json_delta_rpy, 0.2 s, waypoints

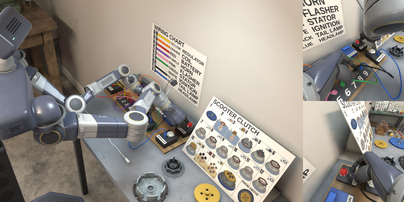R 704 -229 86, 54 2 -84, 1 -100 -2, 1, tips 15 35 125, 16 57 126, 7 44 68, -10 42 60, -22 41 55. L 597 -73 84, -24 -50 -83, -92 39 3, 1, tips 15 -34 125, 16 -57 126, 6 -44 67, -10 -42 59, -22 -40 54. Base. Camera -93 -1022 1114, 46 62 -63, 82 -57 4

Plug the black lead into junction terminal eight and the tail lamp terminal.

{"right": {"position": {"x": 0.9, "y": -1.6, "z": -5.3}, "rotation": {"roll": 0.2, "pitch": 0.1, "yaw": 0.0}, "grip": 0.00, "thumb": {"thumb_x": 1.0, "thumb_y": 5.8, "thumb_z": -1.4}, "index": {"index_x": 0.8, "index_y": -6.1, "index_z": -1.8}, "middle": {"middle_x": 0.0, "middle_y": 0.0, "middle_z": -0.3}, "ring": {"ring_x": 0.0, "ring_y": 0.5, "ring_z": -1.6}, "little": {"little_x": 0.9, "little_y": 0.0, "little_z": -1.3}}, "left": {"position": {"x": -0.5, "y": -1.0, "z": -6.7}, "rotation": {"roll": 0.0, "pitch": 0.3, "yaw": 0.0}, "grip": 0.00, "thumb": {"thumb_x": 0.6, "thumb_y": -7.7, "thumb_z": -2.1}, "index": {"index_x": 1.0, "index_y": 6.6, "index_z": -2.6}, "middle": {"middle_x": 0.0, "middle_y": -0.1, "middle_z": -0.5}, "ring": {"ring_x": -0.1, "ring_y": -0.1, "ring_z": -0.5}, "little": {"little_x": 0.8, "little_y": -0.8, "little_z": -1.3}}, "base": {"forward": 0.5, "left": 0.0, "turn_left": 0.0}}
